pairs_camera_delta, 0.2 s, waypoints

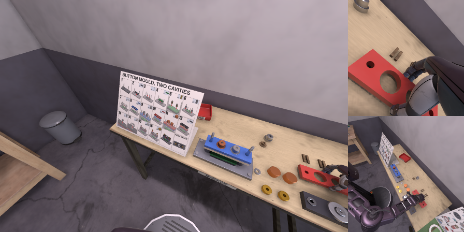R 607 250 498, 0 69 72, 43 -65 62, 52, tips 12 8 104, 20 73 105, 5 73 105, -8 36 47, -18 35 43. Base. Camera 561, 0 -69 -72

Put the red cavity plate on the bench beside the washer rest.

position x=+0 y=+2 z=+1 rotation rx=+0.0 ry=+0.2 rz=+0.0 grip=-14 thumb thumb_x=+1 thumb_y=+25 thumb_z=-5 index index_x=-1 index_y=-13 index_z=-1 middle middle_x=+0 middle_y=-13 middle_z=-2 ring ring_x=+0 ring_y=-1 ring_z=+0 little little_x=+1 little_y=-1 little_z=+0 | base forward=+0 left=+0 turn_left=+0.0
